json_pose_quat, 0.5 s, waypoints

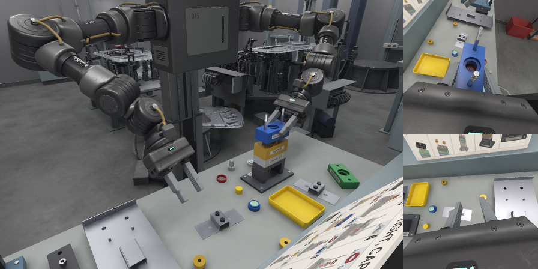R 583 -437 158, 70 12 -71, 17 -98 0, 41. L 532 -63 187, -2 -81 -59, -100 4 -1, 52. Base. Camera 953 -681 528, -71 54 -45, 61 79 -2
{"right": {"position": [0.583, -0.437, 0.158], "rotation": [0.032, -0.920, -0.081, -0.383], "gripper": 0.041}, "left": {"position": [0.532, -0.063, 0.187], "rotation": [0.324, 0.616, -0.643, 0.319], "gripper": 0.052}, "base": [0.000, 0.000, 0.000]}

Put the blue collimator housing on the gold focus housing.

{"right": {"position": [0.581, -0.437, 0.159]}, "left": {"position": [0.530, -0.062, 0.177], "rotation": [0.321, 0.619, -0.644, 0.315], "gripper": 0.042}}
